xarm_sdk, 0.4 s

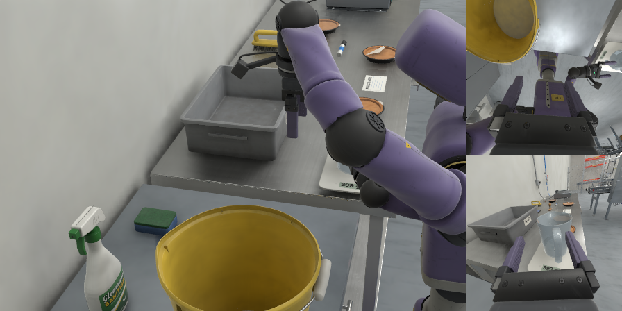R 240 -275 187, 30 -95 9, -95 -30 1, 68. L 319 75 441, 0 0 -100, 0 -100 0, 68. Camera 139 945 942, 28 -79 -54, -95 -29 -6
right.set_servo_cartesian([239.9, -274.9, 187.0, 3.4, -85.0, 104.3])
right.set_gripper_position(850)
left.set_servo_cartesian([319.3, 75.5, 441.4, -179.9, 0.1, 0.0])
left.set_gripper_position(850)

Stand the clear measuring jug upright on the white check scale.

right.set_servo_cartesian([253.4, -262.5, 201.4, 2.4, -84.8, 105.4])
left.set_servo_cartesian([319.3, 75.9, 441.4, -179.9, 0.1, 0.0])
